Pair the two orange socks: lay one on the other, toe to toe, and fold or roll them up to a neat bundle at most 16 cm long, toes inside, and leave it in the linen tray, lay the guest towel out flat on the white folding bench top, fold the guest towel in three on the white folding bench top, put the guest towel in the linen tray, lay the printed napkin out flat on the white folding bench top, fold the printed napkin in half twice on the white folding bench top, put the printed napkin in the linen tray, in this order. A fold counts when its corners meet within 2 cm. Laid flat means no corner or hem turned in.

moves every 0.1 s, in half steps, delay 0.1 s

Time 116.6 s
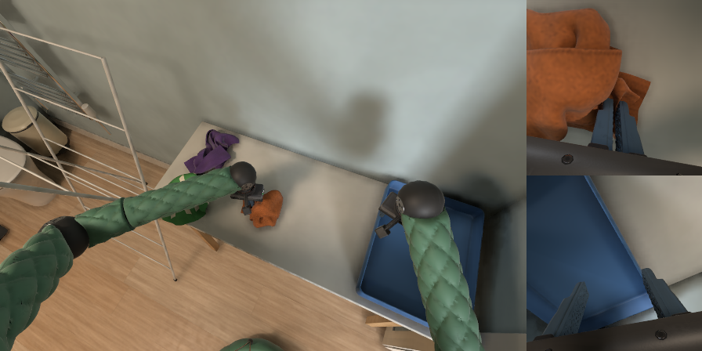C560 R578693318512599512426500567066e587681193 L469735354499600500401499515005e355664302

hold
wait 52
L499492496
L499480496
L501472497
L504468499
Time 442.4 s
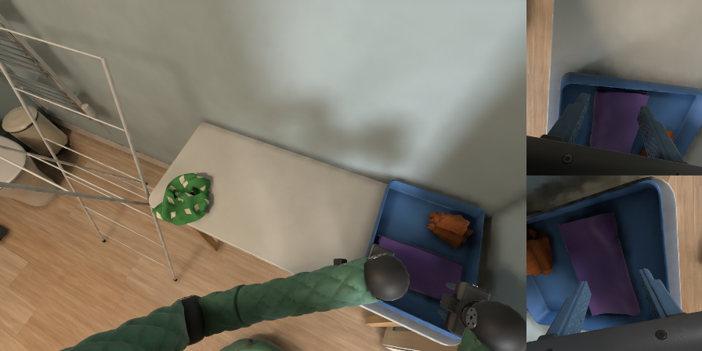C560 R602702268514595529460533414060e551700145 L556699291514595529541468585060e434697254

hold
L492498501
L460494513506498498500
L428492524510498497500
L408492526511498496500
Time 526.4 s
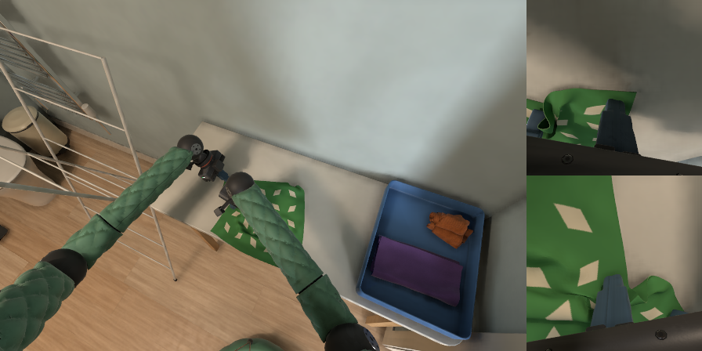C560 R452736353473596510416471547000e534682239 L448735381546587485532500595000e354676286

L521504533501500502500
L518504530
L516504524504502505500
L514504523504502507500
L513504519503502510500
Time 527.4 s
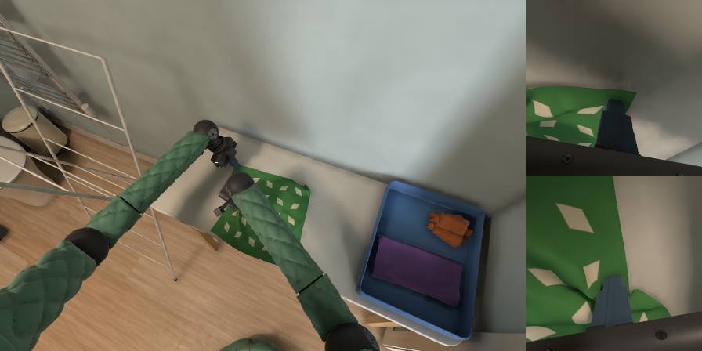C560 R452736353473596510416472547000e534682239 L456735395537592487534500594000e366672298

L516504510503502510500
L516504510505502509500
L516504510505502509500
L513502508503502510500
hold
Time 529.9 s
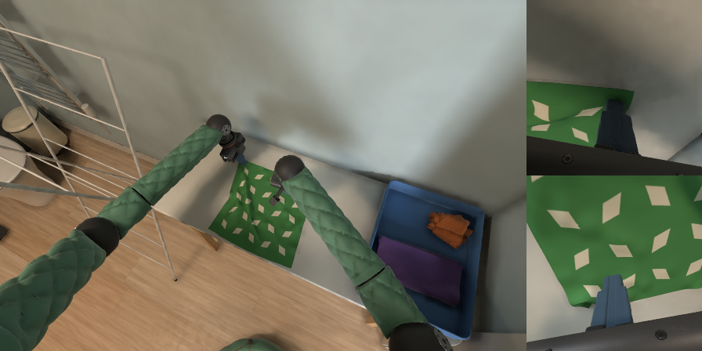C560 R508724362500599517407494536000e567669240 L461735399527596489537500593000e372670303

R577510536505498490500
R578514538505498490500
R576514538505498490500
R548508524
hold
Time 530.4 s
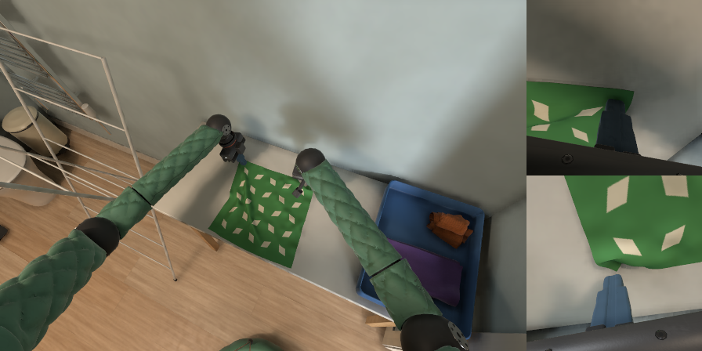C560 R526728371508598520406501534000e571664243 L461735399527596489537500593000e371670303

R501496497
hold
hold
hold
R497518505
R494538513
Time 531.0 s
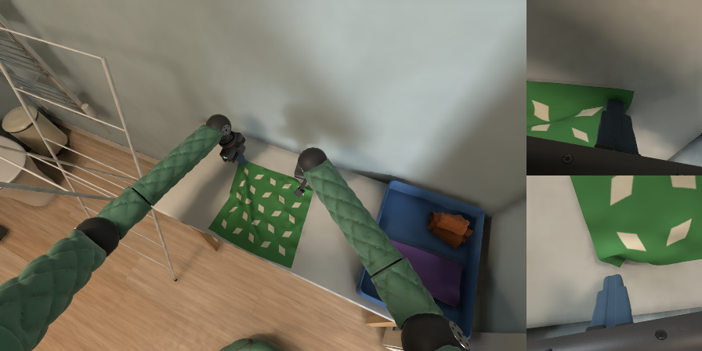C560 R526728371508598520406501534000e570665243 L461735399527596489537500593000e371670303

R492538507
R496522499e483498514
R500512494
R502506493
R503502495
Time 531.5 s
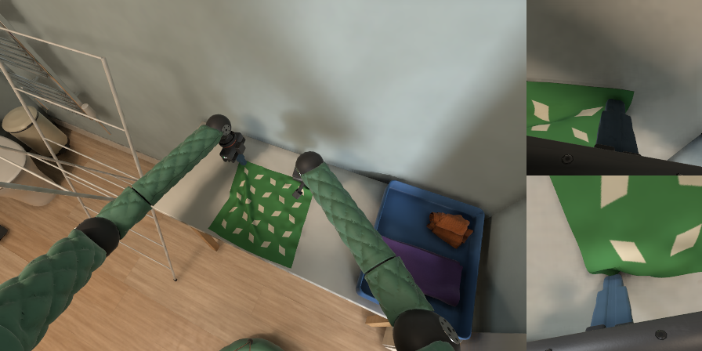C560 R525736373508598520406501534000e568665244 L461735399527596489537500593000e371670303

R506502498
R511502503
R515504506
R516504505
R518504503
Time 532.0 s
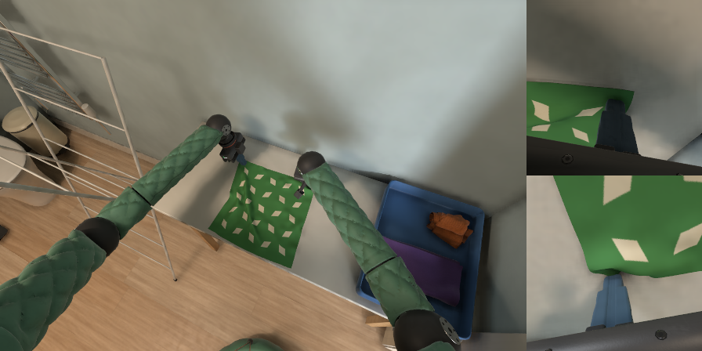C560 R526736374508598520406500534000e568665245 L461735399528596489537500593000e372670303

R518504498499510498500
R520504496499518498500
R519504494500522500500
R519502494500524500500
R518502492500522500500
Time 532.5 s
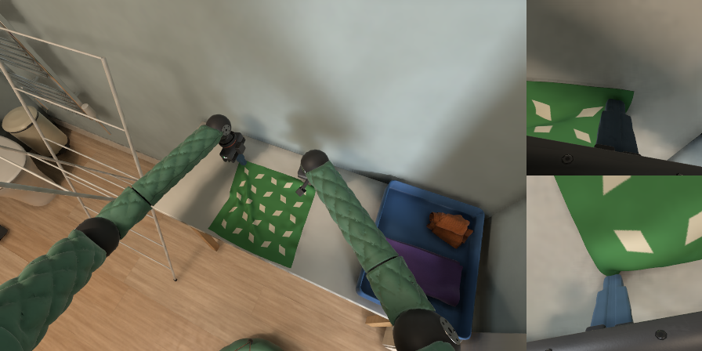C560 R531736374510598519411501546000e567666244 L461735399528596489537500593000e372670303

R518502492500520500500
R512502492499514498500
hold
hold
R503502497
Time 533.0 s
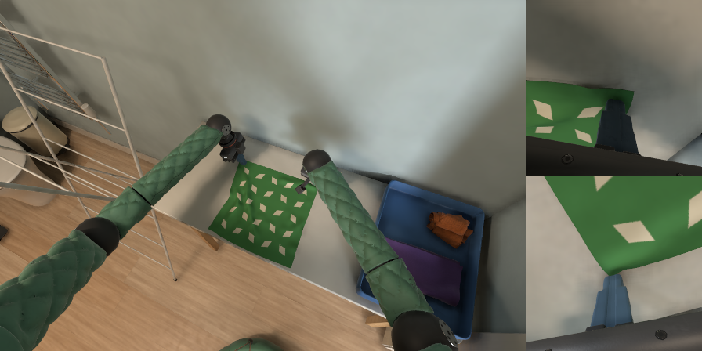C560 R533736373513598517417501556000e567666244 L461735399527596489537500593000e372670303

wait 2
R507502496 L505502496
R513502494 L511502496
R519502494 L516502497
R520502496 L518502498
R520502496 L518502498
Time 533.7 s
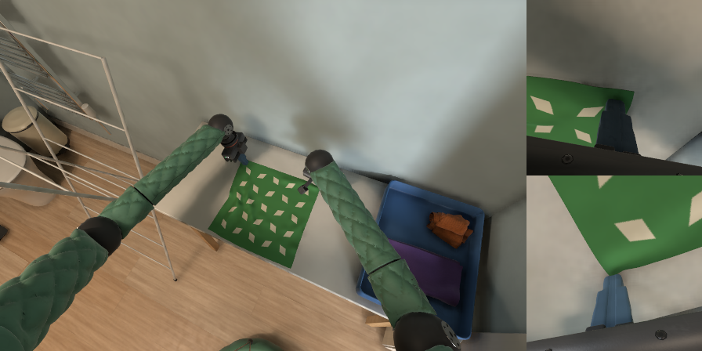C560 R536736373513598517417501556000e568666243 L463735400527596489537500593000e374670303

R518504496 L518502498
R517504494 L516502499
R517502494 L516502499
R519502494 L518504498
R517502494e502492508 L518504498
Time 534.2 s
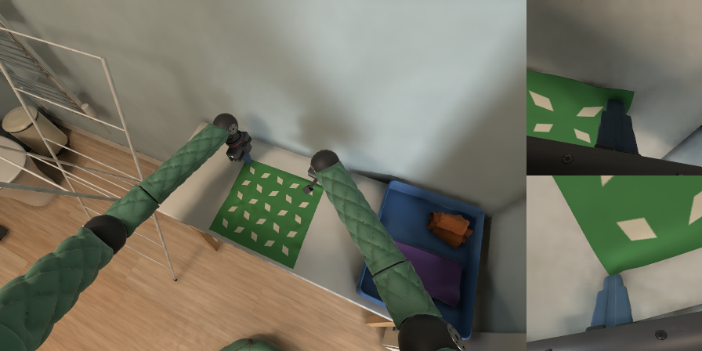C560 R540736372513598517418501557000e570666242 L468735400527596489537500593000e377670304

R516502492 L518504498
R516502492 L518504498
R513502494
L505506496
hold
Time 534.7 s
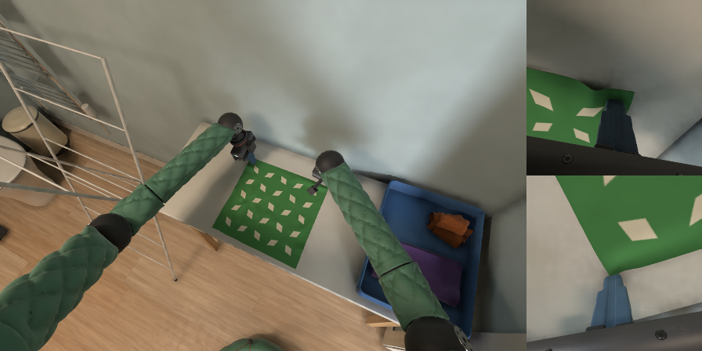C560 R543736372513598517417501556000e572665241 L471735401527596489537500593000e380671305

hold
R501490497 L496494495
R501476497 L494482494
R501464496 L492466494
R499458490 L491454490
R496452480 L490448482
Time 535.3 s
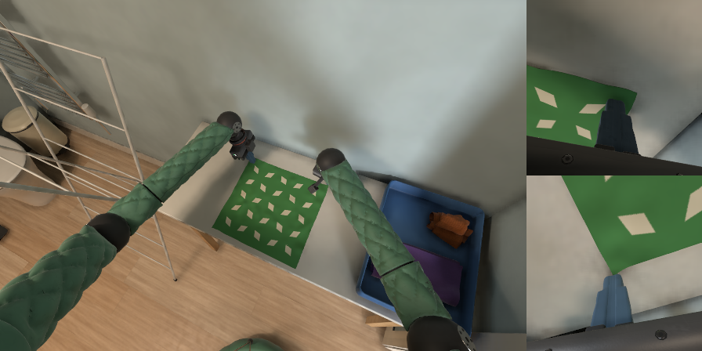C560 R543731372513598517418502557000e575664240 L470731400527596489537500593000e376670305

R496452474 L491450480
R500470481 L494468487
hold
L502498499
R500498500
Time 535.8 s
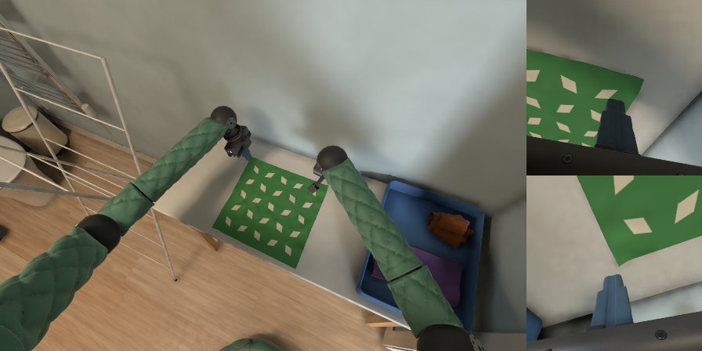C560 R543724368514598517417501556000e577664238 L468723397527596489537500593000e373669305

L501496497
Re472514503
Re448536496
Re433546495
R499498496502500499500e427544496
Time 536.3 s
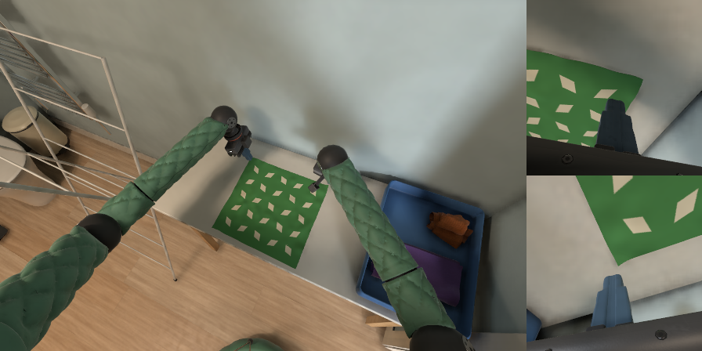C560 R543724368513598517417501556000e570671236 L468723397527596489537500593000e373669304

Re423538498
Re423534502
Re422530505
Re422526507
R501498497e442514510
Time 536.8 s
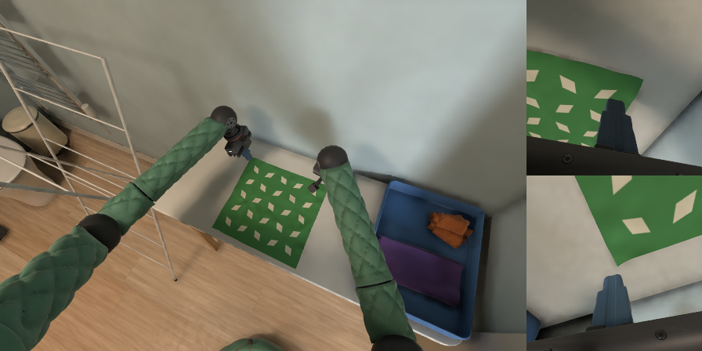C560 R542724368513598518417501556000e551682232 L468723398527596489537500593000e373669305

hold
hold
R501498497500500500500
hold
hold
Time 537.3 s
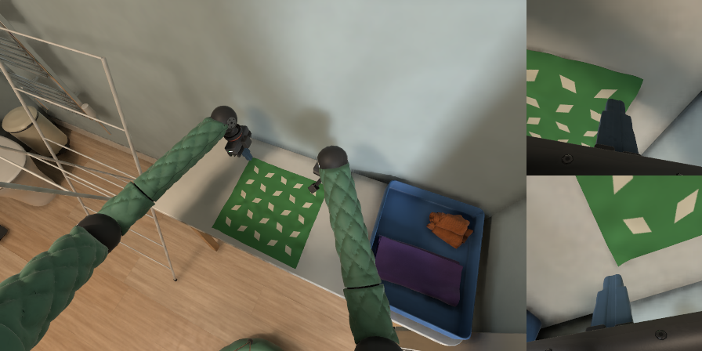C560 R543724368513598518417501556000e548683232 L468723397527596489537500593000e373669305

R491490484499490496500 L494492487503500501500
R479484467498478494500 L486484471507500502500
R474484454499470492500 L483482459509500501500
R476486451499468490500 L481486454509500501500
R476490453497468490500 L485490454509500501500
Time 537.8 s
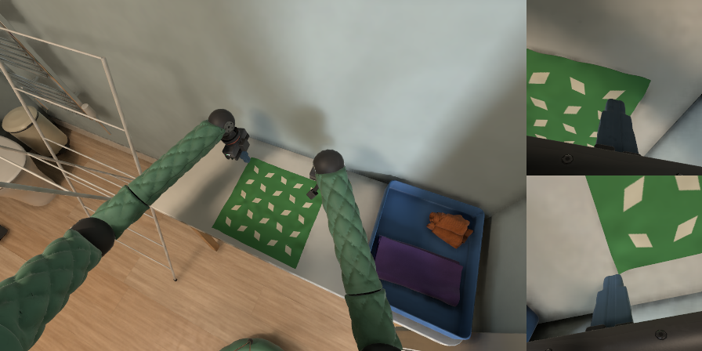C560 R538722361515597519409506542000e552685225 L465721392526596494537496593000e365670300

R477494455497470490500 L484494459509500503500e477512476
R475496456497470490500 L485498461509500503500
R476494458497468490500 L483498461509500501500
R474492458498468492500 L481496460509500501500
R475496456498468492500 L481494460509502503500
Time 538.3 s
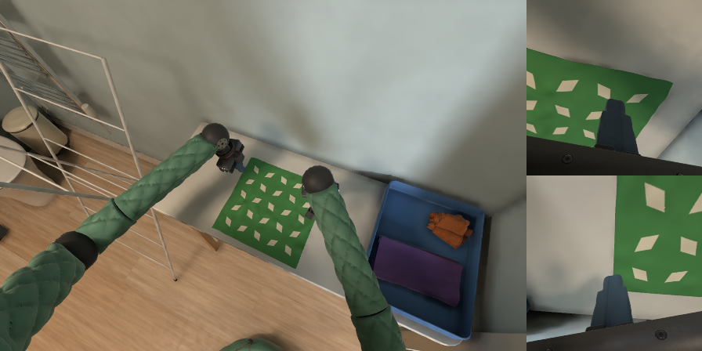C560 R532721350518596522402515514000e559687217 L461721381525597502537488592000e354672292

R474498454497468490500 L482494458509502503500
R475498456497468490500 L482494459509500501500
R476496457497468490500 L488496462509500501500
R479496456497468490500 L486500463509500503500
R480496458498470492500 L484500463509500503500
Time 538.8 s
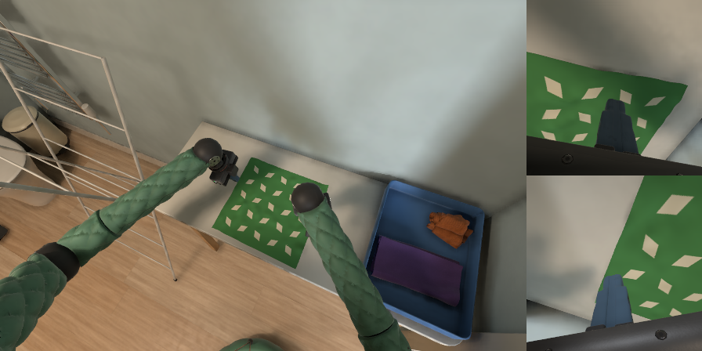C560 R525720339520595525404524484000e566687210 L456720371523597511538481591000e345672285

R477498457498470492500 L482500459509500501500
R477500457499470492500 L485500461509500501500
R475504456499468490500 L483500461509500503500e481504475
R476506459497468490500 L486502463509500503500
R477506463497468490500 L487504460509500501500
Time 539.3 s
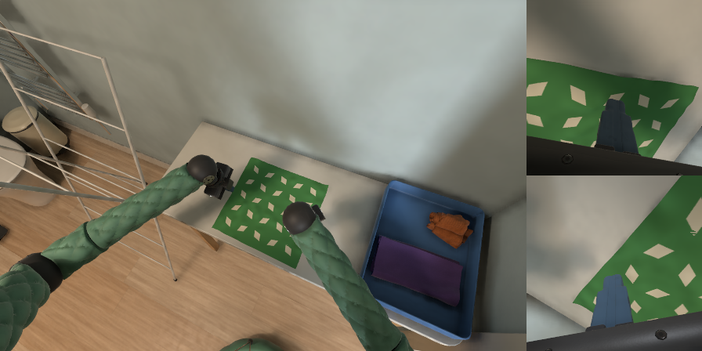C560 R518721328520594529415531458000e573686204 L452721361520596519538474589000e337672277

R481508462497468490500 L485506461509500501500
R479508463498468492500 L485508461509500503500
R479510463498470492500 L485510461509500503500
R481510462498470492500 L485514461509500501500
R481514460497468490500e526486496 L486514458509500501500
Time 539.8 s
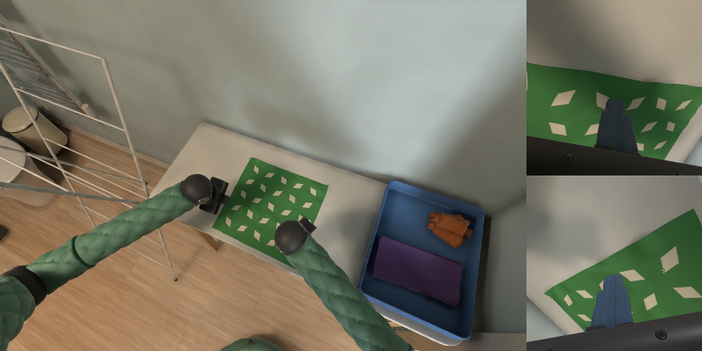C560 R513724318519593533434536435000e579683200 L447724351519594527538468586000e329671270

R483516461499468490500 L488514458509502503500
R482516464499468490500 L486514458509502503500
R484516463497470490500 L485514461509500503500
R487508475498478494500 L491510471
hold
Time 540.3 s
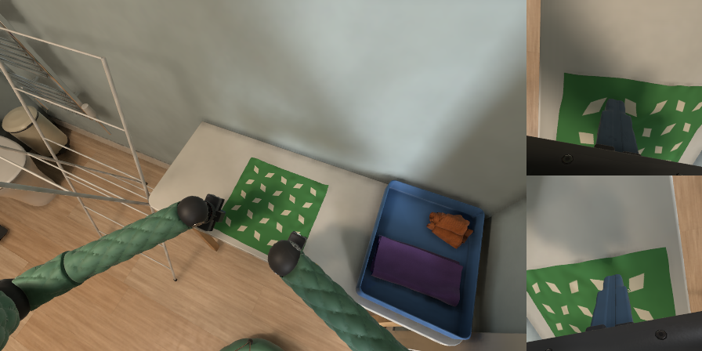C560 R508728309518592536459540418000e585680198 L444728341517592535540462583000e324671262

L499496498502500499500
L501496497
R501498497
hold
hold
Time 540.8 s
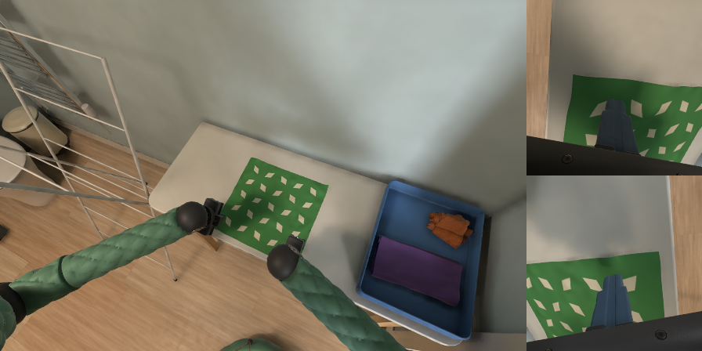C560 R508729308517592536460540417000e586680198 L443728340517592535540461583000e324671262

hold
R501496496
hold
hold
R499514496 L499512498
R498530494 L497528497e509512489
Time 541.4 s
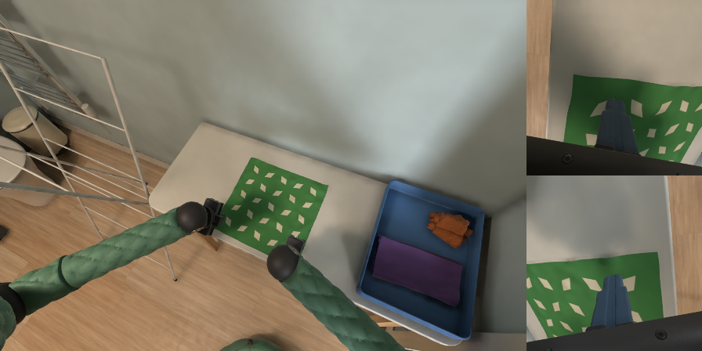C560 R508730308517592536460540417000e585680197 L443729341517592535540461583000e324671262

R498534494502500499500 L496530495502500499500
R498526494 L498524494
R498518494502500499500 L501516497502500499500
R498508494502500499500 L502510499502500499500
R499504496
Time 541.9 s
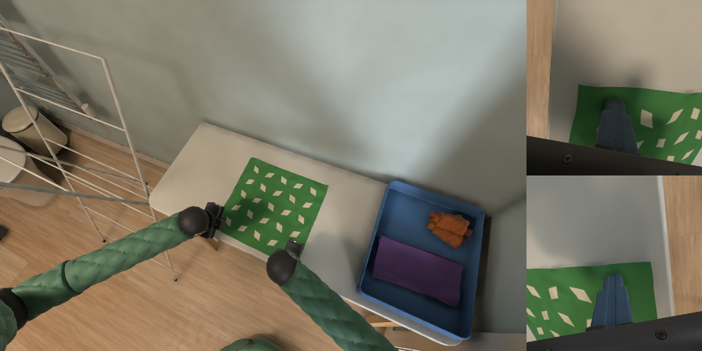C560 R507736307518591537460541418000e584682196 L443735340517591537540459582000e324672259

hold
R498504494502500499500 L499504496502500499500
R496504489504500499500 L495504491504500499500
R494504483504500499500 L490504482504500499500
R493504477504500499500 L487504473504500499500
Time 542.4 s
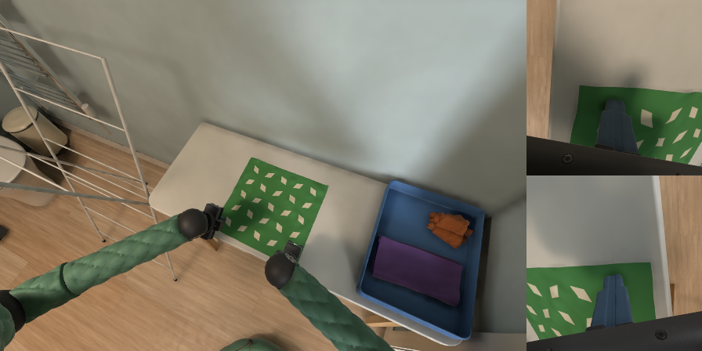C560 R506736306519590540461544419000e584682194 L442735339518590539539457581000e323672257

R491502473 L485504467
R491502471502500499500 L485504467502500499500
R491502473504500499500 L487504466503500497500
R490502476504500499500 L490504470
R491502480504500499500 L490504476502500499500
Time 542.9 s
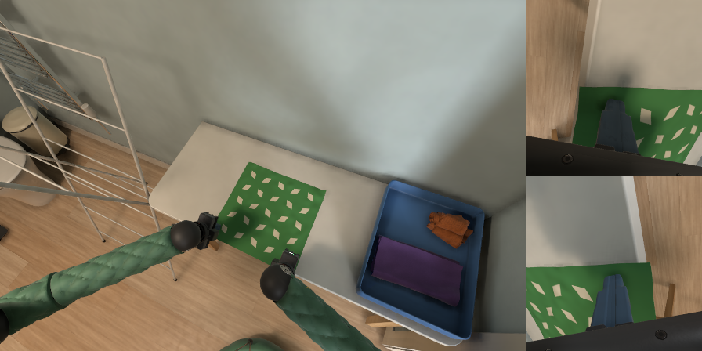C560 R504735300520588543462547421000e584683190 L439735332520588542538453580000e317670251

R496502487 L493504485504500499500
R498502492502500499500 L497504490
hold
hold
hold
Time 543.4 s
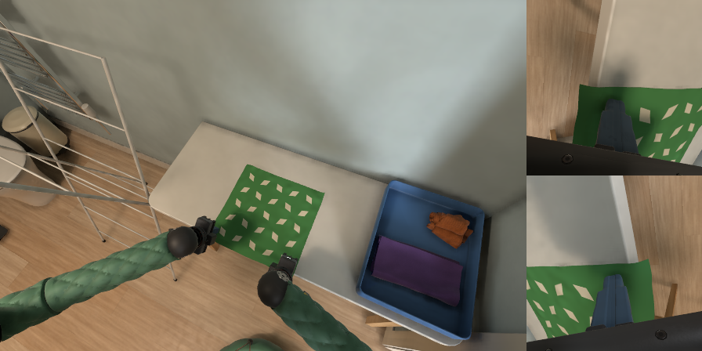C560 R503735298521587544462549422000e584684189 L438735330521587544538451579000e316669249

hold
R498486494504500499500 L500488494504500499500
R495472491510500497514 L502474493509500495514
R494470489516500492507 L499470490516500492507
R495478485522500489509 L492480484522500491509
R493482479525500487500e503502484 L490484476525500487500
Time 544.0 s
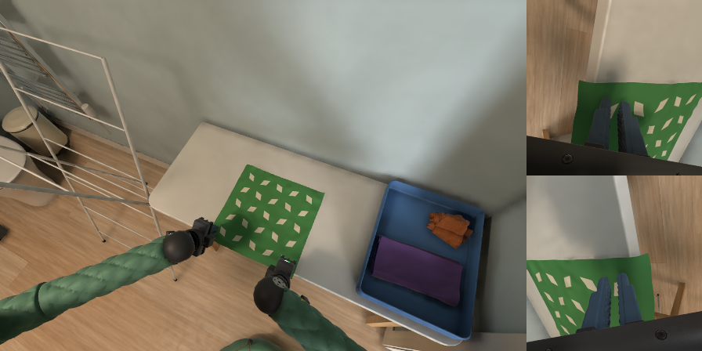C560 R502731297526581553465559427004e584684186 L437731328525581553535441573004e312668243

R489484474526500489507 L489486474525500487507
R489486472525500487500 L489488472525498487500
R488490470523500488504 L491492471523498488504
R489492472524500490500 L489492474524500490500
R491494478526500489506 L490490476526500489506e509514406
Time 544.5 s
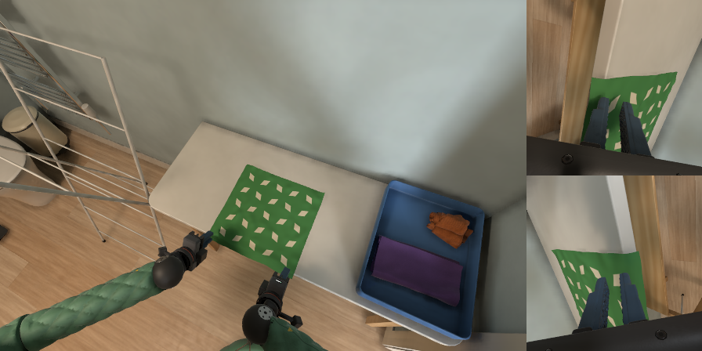C560 R499728290533564570472577443015e583686179 L434728322533564569528423558015e309668224

R492496482525500487500 L491492480527500487500
R494500483525500487506 L492498484525500487507
R497508484525500487500 L494508487526500489500
R498516488525500487507e492506494 L496514489526500489506
R496524489523500488500 L496522489525498487500
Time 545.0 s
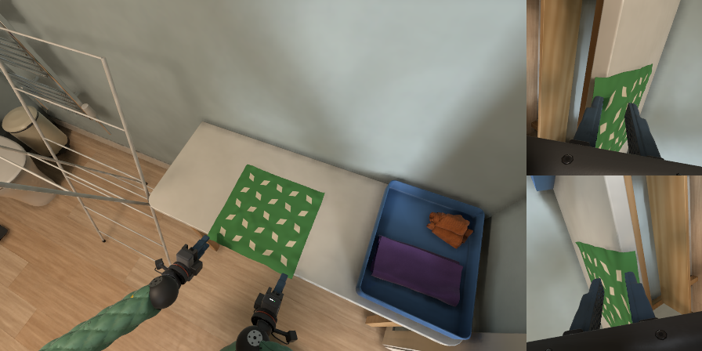C560 R497730286539542582482591462034e581688175 L432730318539543582519410538034e318674195

R499524490523500488506 L497524490523498488506e609544370
R498522492518500492500 L499522492520500491500e606538392
R498516494513500496500 L500514494515500493500
R497512497509500495500 L499512496509500495500
R499510498509500495500 L499510498510500497500
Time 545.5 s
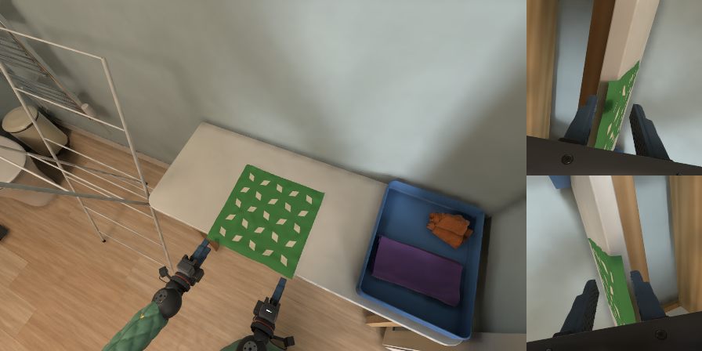C560 R497735285541526587489597477040e578689174 L431735316542527587511404524040e343683168

R499510498509500495500 L499510498510500497500
R499506496508500498500 L499510492505498496500
R499502496
hold
hold
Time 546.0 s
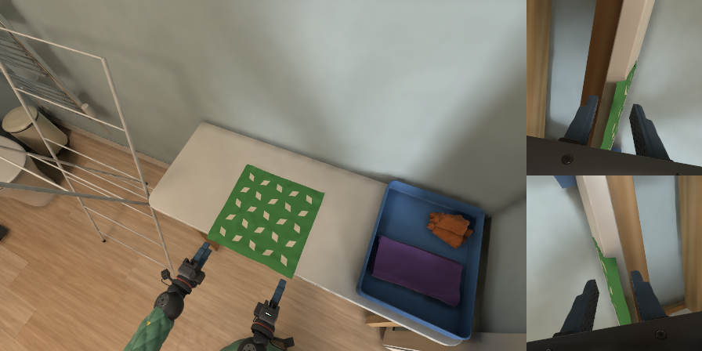C560 R497737285542521588490598482040e577690174 L431737316542522588509402520040e364686157

R498498501
hold
L499498498
R500498500 L498498501
R501498502
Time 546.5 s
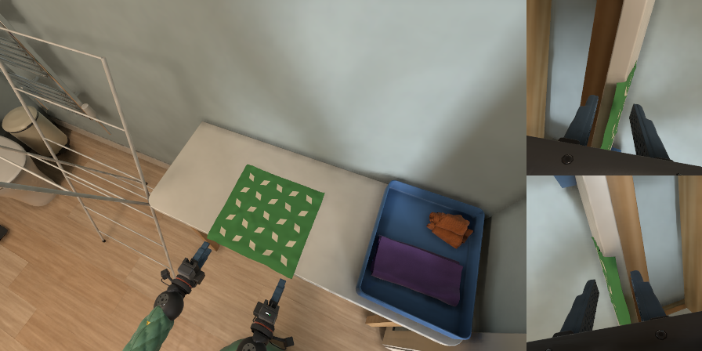C560 R497737285542521588491598481040e577690174 L431737316542522588509402520040e363686157

hold
hold
hold
R513504519505500496500 L509506520506500498500
R523508537509500495503 L517512539511500496503
R523506537508500498500e504494526 L521508537510500497500
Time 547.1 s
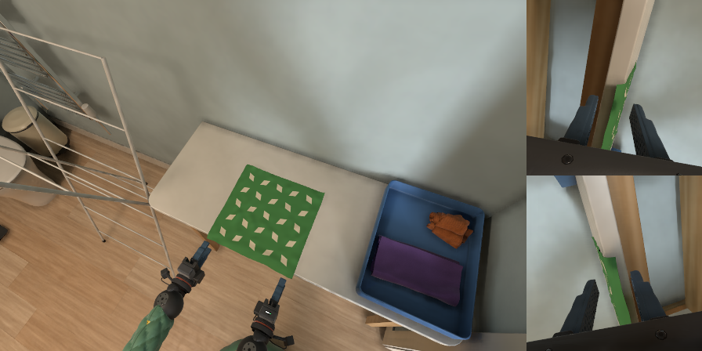C560 R498738288542518589492598484040e577690177 L432738319542519589508402517040e378690157

R513500521504500499495 L512498523504500499500
R506496513504500499500 L502494514502500499495
R500494506504500499491 L500494506503500497491
R499490503 L498492501
R499490498499500498496 L499490498500500500496
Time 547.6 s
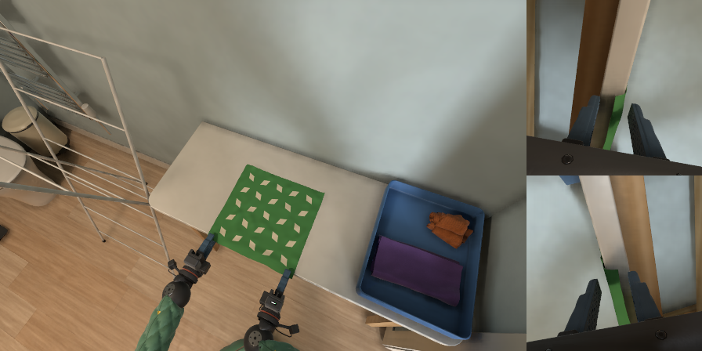C560 R501738293542514589493599488034e577689179 L435738325543515589506401513034e385692159

R501488496 L499490498
R498488494500500500495 L499490496500500500495
R496488495 L499488496
R496488493498500501495 L496486495498500501495
R496490493 L496488493
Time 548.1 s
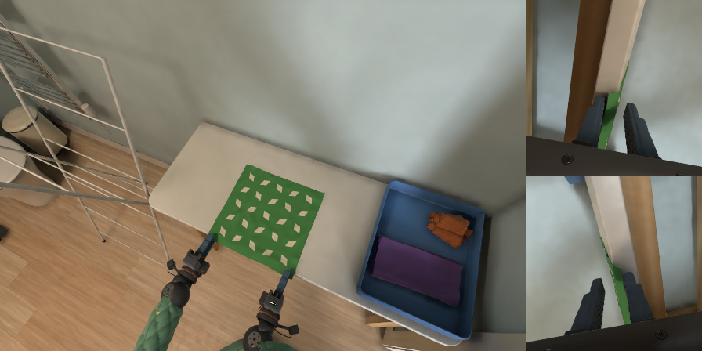C560 R501735292543514589494599487020e578689179 L434736324542515589507401514020e378691159

R496492495498500501497 L496492493498500501497
R497494499499500503500 L499496496498500501500
R501498502497500503497 L498496501496500501497
R502500506 L502498506
R502500508498500501500 L502500508498500501500
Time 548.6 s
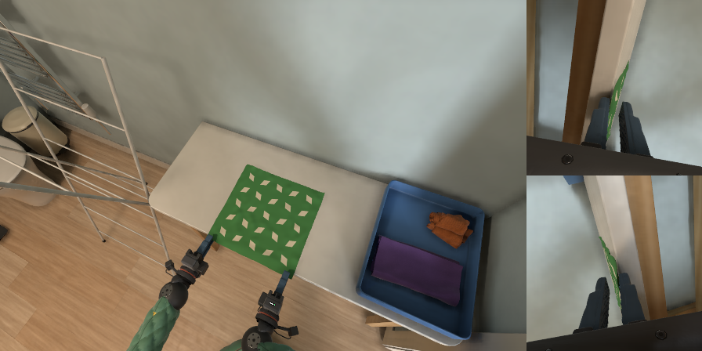C560 R500735292542517589492598485014e578689178 L434735324542518589508402516014e368690162

L504498505
hold
hold
hold
hold
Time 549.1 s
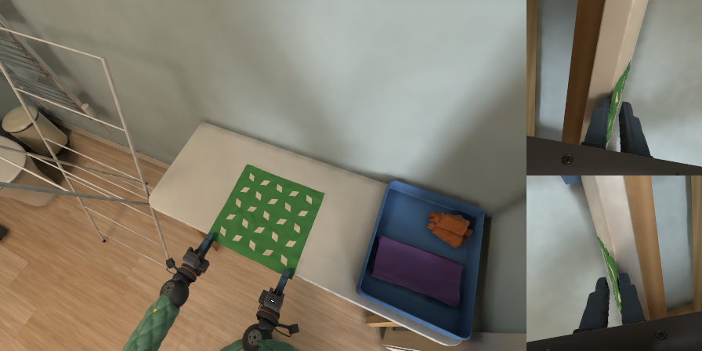C560 R501735293542518589492598484014e578689179 L435735325542519589508402517014e366690164

hold
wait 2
R499500496500500500496 L499502498501500502496
R499504496500500500493 L499504498501500502493
R499504496 L499504496500500500500
R499504498500500500495 L501504496500500500495
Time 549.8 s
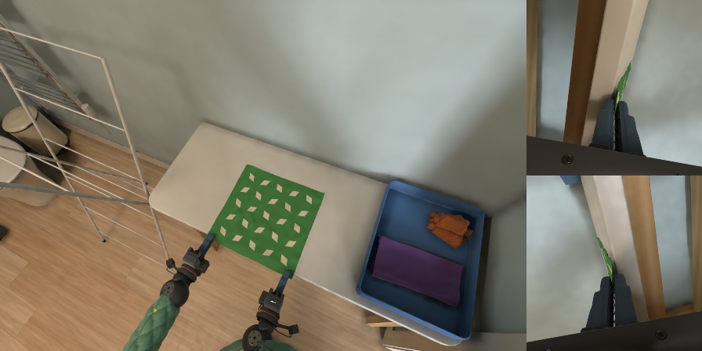C560 R501736293542518589492598484004e578689178 L434736325542519589509402517004e367691164

R499502498 L501504496
L499502498
hold
hold
hold
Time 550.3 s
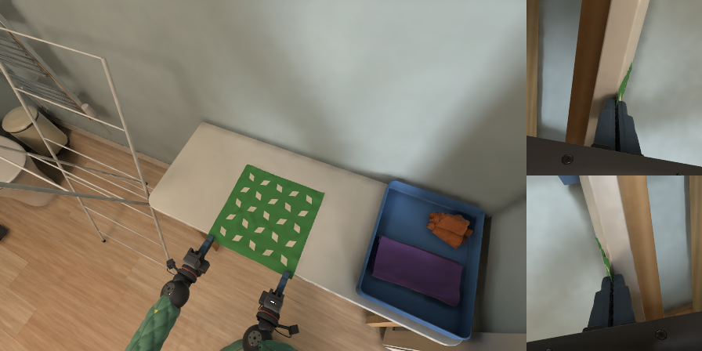C560 R501736293542518589492598484002e578689178 L434736324542519589509402517002e369691163

hold
hold
R500494500496500501500 L499490504498500501500
R500490500492500502500 L502484506494500502500
R497488499492500502500 L499486498490500503500e331470600
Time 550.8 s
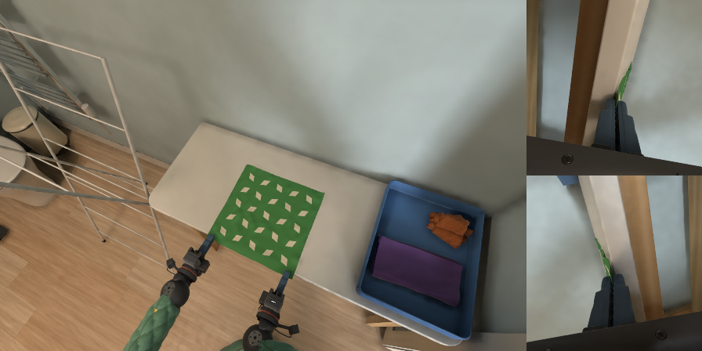C560 R501736293542521588491598481002e578689178 L435735325542521588509402519002e358689169

R496486499491500505500 L496488495490500503500
R500482500487500506500e512492504 L494486494487502506500
R503480501484500508500 L499482496484502508500
R505480503480500511500 L503480503478500511500
R506482506477500512500 L508482510477500512500
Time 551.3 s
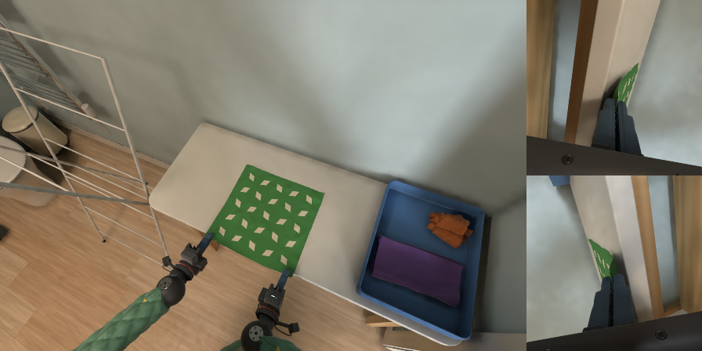C560 R501732294540535585485594469002e581687179 L434731325540535585515406531002e323678198

R511480513477500512500 L509480516475502513500
R514478518475500513500 L513478521473502513500
R514476518475500513500e518486528 L513474521473500513500
R513468521473500513500 L513468521473500513500
R513466521473500513500 L512464523473500513500
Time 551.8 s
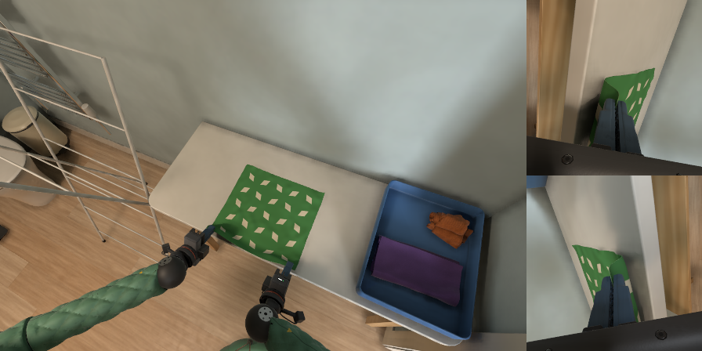C560 R504726299535558574475582448002e585684183 L437726330535558574525419552002e310668232

R511464522473500513500 L513460527471500514500
R512464523473500513500 L513462527471500514500
R512464523473500513500 L515464527473502513500
R511464526473500513500 L515464527473502513500
R511466526473500513500 L514466525473500513500
